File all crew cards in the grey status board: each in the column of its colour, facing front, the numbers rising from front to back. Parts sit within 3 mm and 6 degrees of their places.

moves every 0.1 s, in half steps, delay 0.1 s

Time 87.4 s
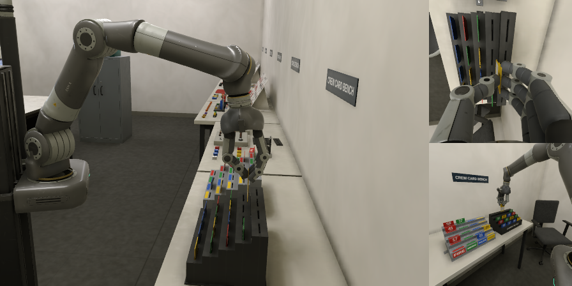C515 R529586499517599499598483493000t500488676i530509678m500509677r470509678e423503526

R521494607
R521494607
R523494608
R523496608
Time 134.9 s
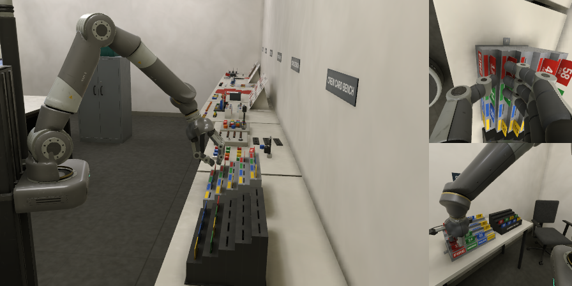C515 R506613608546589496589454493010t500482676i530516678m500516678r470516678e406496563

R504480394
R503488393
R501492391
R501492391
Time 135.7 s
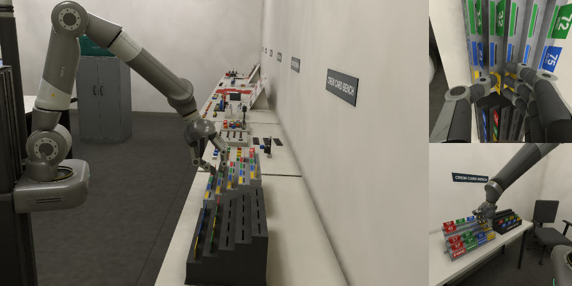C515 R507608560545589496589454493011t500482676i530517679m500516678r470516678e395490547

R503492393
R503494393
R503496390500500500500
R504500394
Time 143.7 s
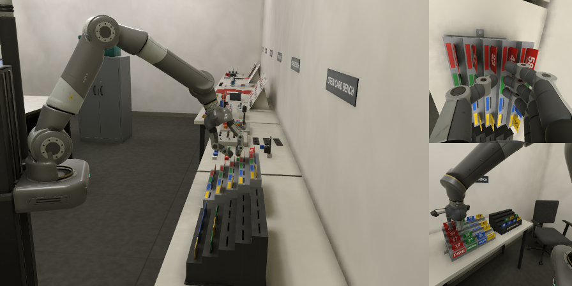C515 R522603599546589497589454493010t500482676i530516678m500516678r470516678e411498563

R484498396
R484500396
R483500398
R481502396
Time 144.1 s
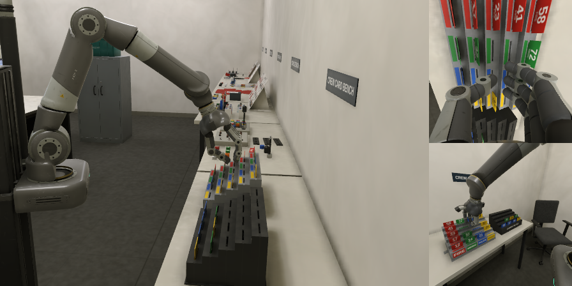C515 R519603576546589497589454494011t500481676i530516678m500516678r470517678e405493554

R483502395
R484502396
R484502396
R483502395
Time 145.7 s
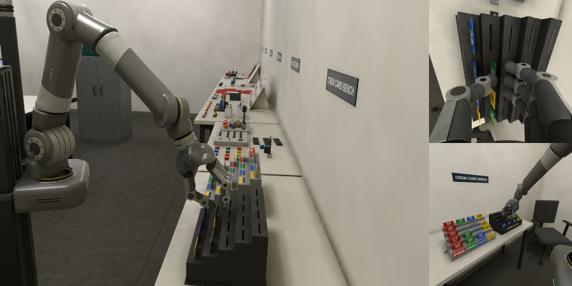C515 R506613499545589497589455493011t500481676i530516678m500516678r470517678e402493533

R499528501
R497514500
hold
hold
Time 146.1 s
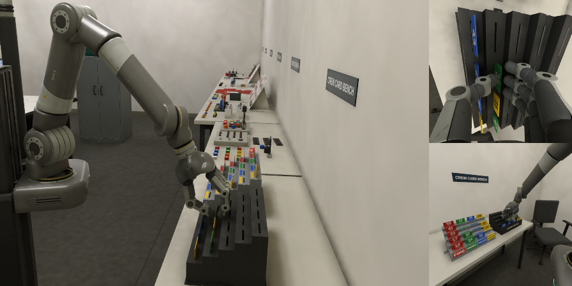C515 R506617499545589497589454493011t500481676i530516678m500516678r470517678e404493532

hold
R501502501t500505500i500496500m500496500r500495500
Ri500495500m500495500r500494500
R500502500t500506500i500495500m500495500
Rt500506500i500495500m500495500r500493500
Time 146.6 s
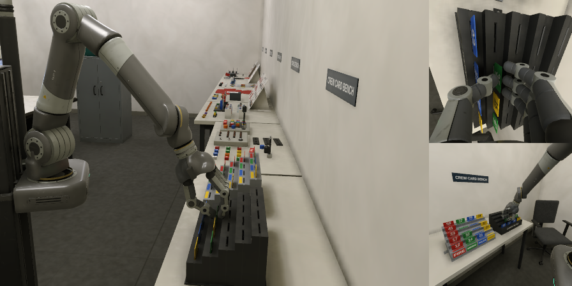C515 R506617499546589496589454494003t500485676i530512678m500512678r470514679e404493532

Rt500501500i500495500m500495500r500493499
R500502500501502501500t500503498i500499499m500499499r500496498
R503496500501502510500t500507496i500498498m500498498r500494497
R503488500502500520500t500512495i500497498m500496498r500493497
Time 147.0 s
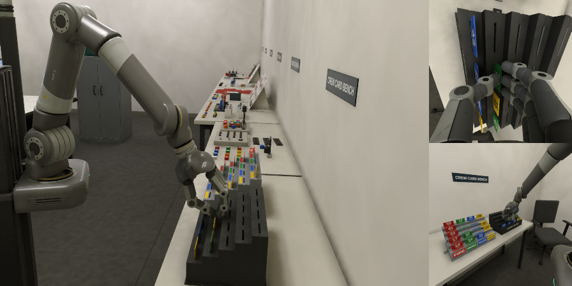C515 R506617499543590496590457493000t500487676i530510678m500510678r470511678e405494533

R506476500504498527500t500512495i500495498m500495498r500495498
R507468499502500531500
R507462499502500531500m500495498
R504456499502500526500i500495498
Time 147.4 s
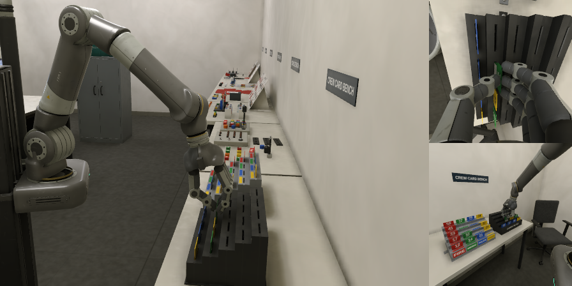C515 R507611500523597498597477493000t500489675i530510677m500510677r470510678e411496534

R501448499501500516500
R501444504m500495498
R505454526
R509468550
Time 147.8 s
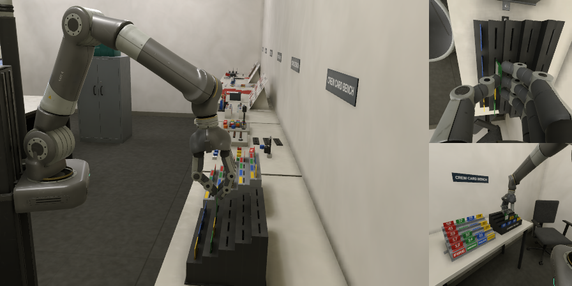C515 R507600502517599499598483493000t500489675i530509677m500509677r470510678e410495535

R514480575
R517486594
R517492602
R519494604
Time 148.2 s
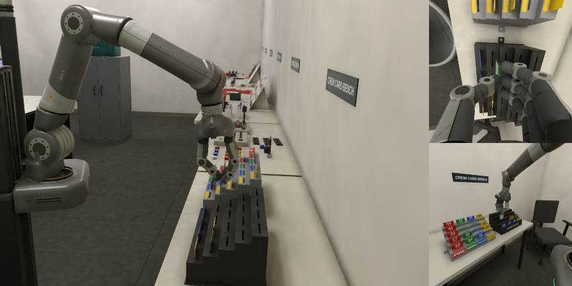C515 R511596521516599499598484493000t500489675i530509677m500509677r470510678e408494540

R519494604
R519496604
R519496604
R519496604
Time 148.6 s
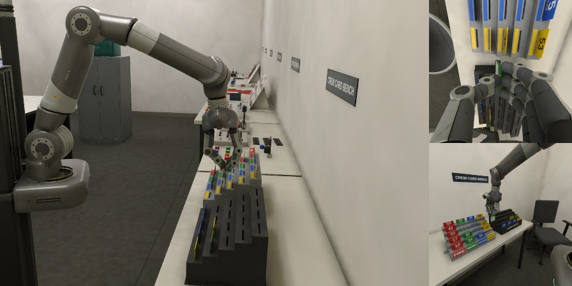C515 R515595544516599499598484492000t500489675i530509677m500509677r470510678e410495546

R519496604
R519494604
R519496601
R519496601
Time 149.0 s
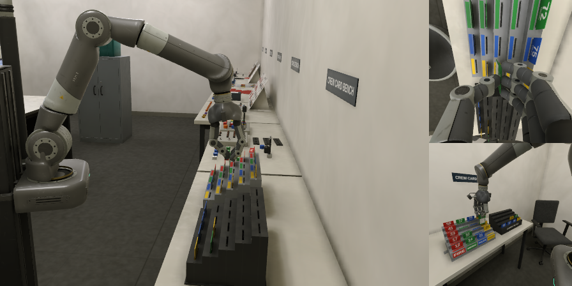C515 R519594567516599499598484493000t500489675i530509677m500509677r470510678e415497552

R519500604
R517502599
R515508582
R513514563
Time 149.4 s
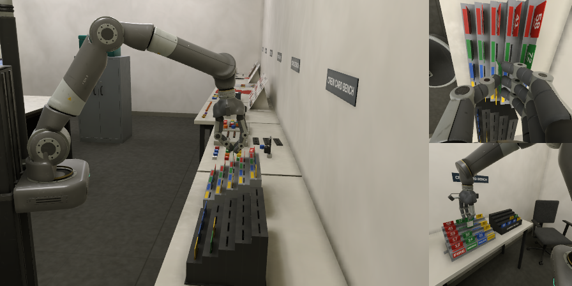C515 R523595588516599498598484493000t500489675i530509677m500509677r470510678e421501560

R506520536
R502520514
R499512501
hold
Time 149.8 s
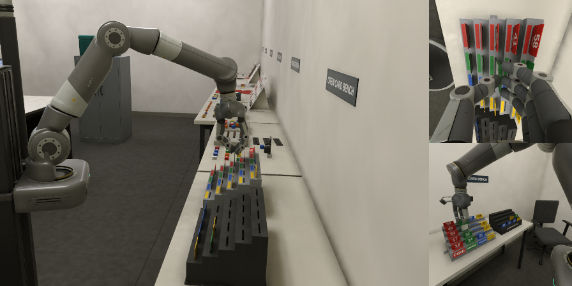C515 R524599593516599499598484493000t500489675i530509677m500509677r470510678e423503562

hold
hold
R501510499
R500520500500502500500
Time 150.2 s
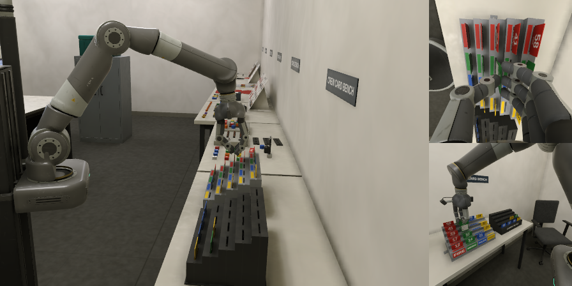C515 R524599593516599499598484493000t500489675i530509677m500509677r470510678e423503562

R500526500500502497500
R500526500499500493500
R497528500499500484500
R496530501498500474500
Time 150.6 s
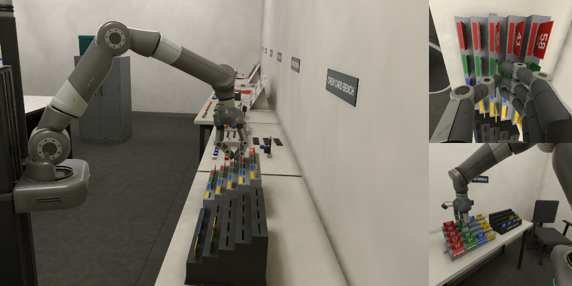C515 R524606593522598498597478492000t500489675i530509677m500509677r470510678e422503563

R494530500498500472500
R496526498498500472500
R497524500498500477500
R496518501498500480500
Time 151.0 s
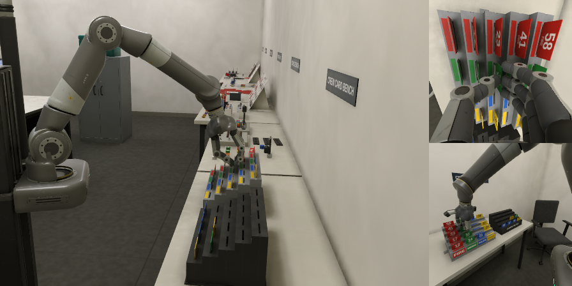C515 R523611593540591497591459492000t500489675i530510677m500510678r470510678e415500564

R499510501499498487500
R500502500
hold
hold
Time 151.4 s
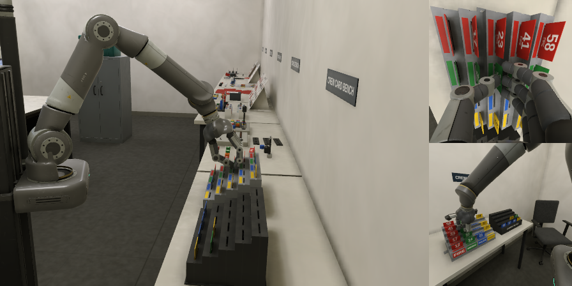C515 R523613593545589497589454493000t500489675i530510678m500510678r470510678e413499565

Rt500507497i500495498m500495498r500496498
R501498499t500502499i500498499m500498499r500499499
R501496499t500499500i500501500m500501500r500501500
R500494500t500498500i500502500m500502500r500502500
R500488500t500497500i500504500m500504500r500503500
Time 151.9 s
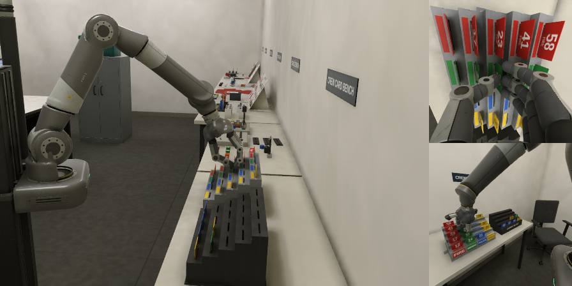C515 R523612593545589497589454493001t500487675i530512678m500512678r470512678e413499565

R500480497t500496500i500504500m500504500r500504500
R498470486
R494464467t500497500r500503500
R490470438i500501500m500501500
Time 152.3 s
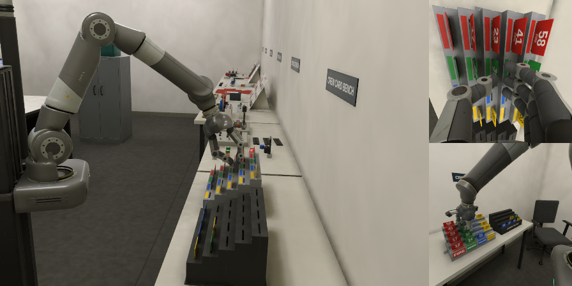C515 R522606590546589497589454493008t500484676i530516678m500515678r470515678e410497562

R487482413t500498500m500501500
R484490402
R483496398
R483500395
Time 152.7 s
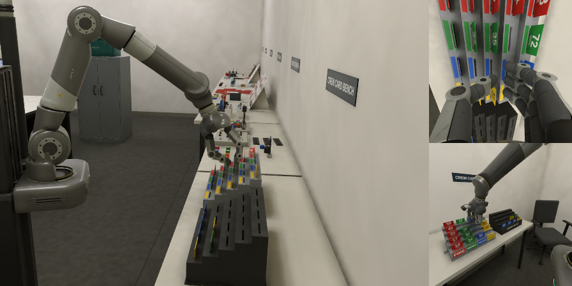C515 R519603569546589497589454493011t500482676i530516678m500516678r470516678e403493553

R483502395
R484502396
R483502398
R483502398
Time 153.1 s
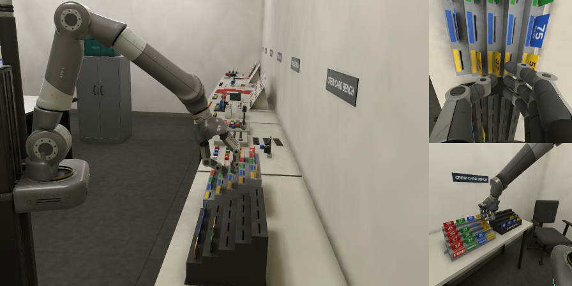C515 R515603546546589497589454493011t500482676i530516678m500516678r470516678e399491546

R483502395
R484502396
R484504396
R483502398
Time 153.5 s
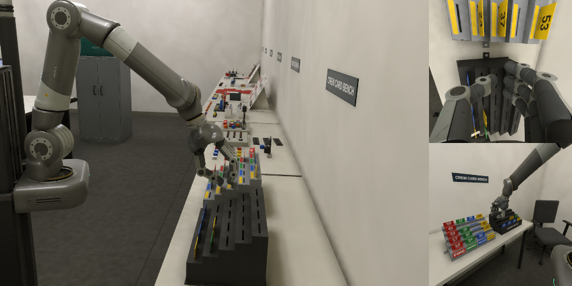C515 R512604523546589497589454493011t500482676i530516678m500516678r470516678e397491541

R481502396
R483502395
R483504395
R484506396
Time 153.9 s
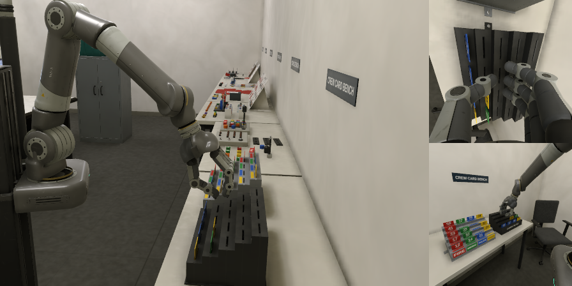C515 R508605499546589497589454493011t500482676i530516678m500516678r470516678e399492536

R484512402
R488522420
R492530445
R495536472
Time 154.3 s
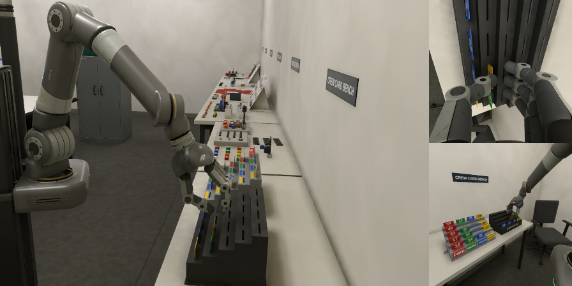C515 R505609482545589497589455493011t500482676i530516678m500516678r470516678e404494529

R499538490
R500534500
R499528501
R499514501
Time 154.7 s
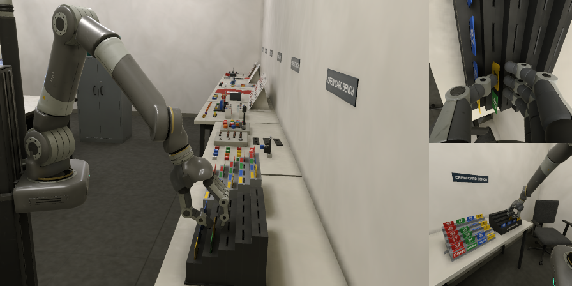C515 R505617480545589497589454493011t500482676i530516678m500516678r470516678e407496526

hold
R500500500
hold
Rt500503500i500496500m500496500r500496500
R500502500t500504500i500495500m500495500r500495500
Rt500504500m500495500r500495500
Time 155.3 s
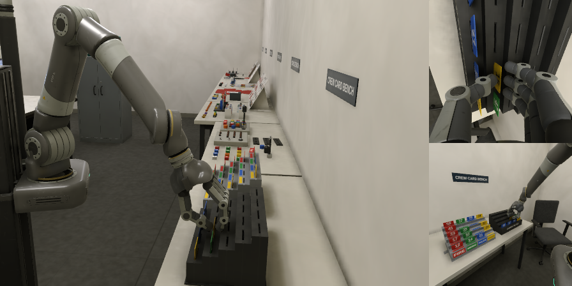C515 R505617480546589497589454493008t500483676i530514678m500515678r470515678e408496526

Rt500504500i500495500m500495500r500495500
R500502500t500504500i500495500m500495500r500495500
R500500500t500499500i500500499m500499500r500499500
R500498500500500503500t500504498i500499499m500499499r500499499
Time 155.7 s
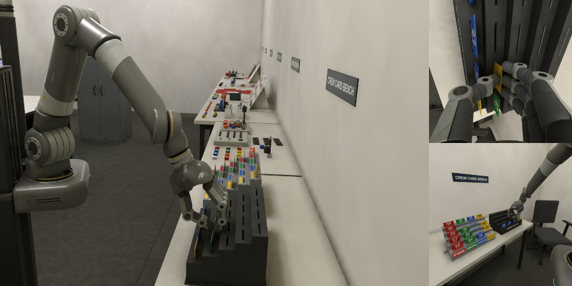C515 R505618480546589497589454493000t500486676i530510678m500510679r470510678e408496526

R503492500501500510500t500508496i500497498m500497498r500497498
R504484502502500517500t500511495i500495498m500495497r500495497
R506476500502500526500
R506468500502500531500i500495498m500495498
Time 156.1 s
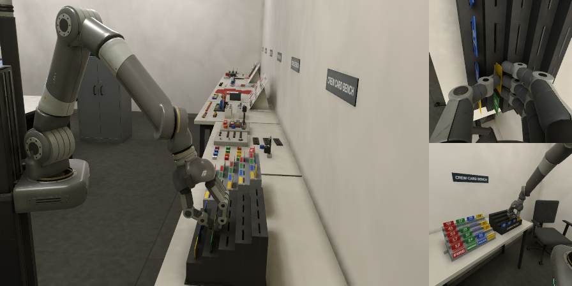C515 R505615481537593498593463493000t500488675i530509677m500509677r470509677e411497528

R506462500502500531500r500496499
R504456499501502527500
R503448500i500496499
R500446506500500506500
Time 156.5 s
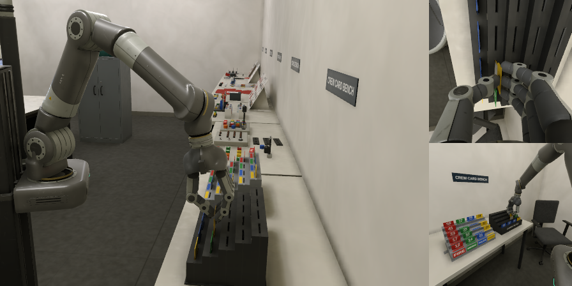C515 R506607480517598498598483492000t500488675i530509677m500509677r470509677e416499530

R496456528
R497476555
R498490585
R495498602
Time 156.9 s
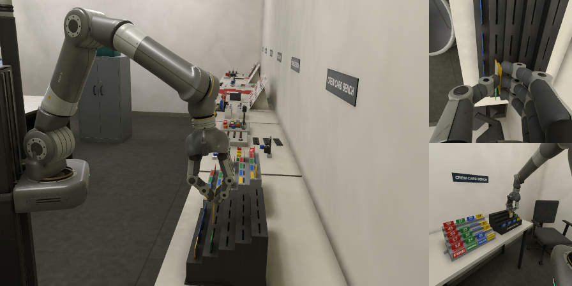C515 R505599489516599499598484492000t500488675i530509677m500509677r470509677e411496534

R496502609
R496506609
R494510610
R494510610
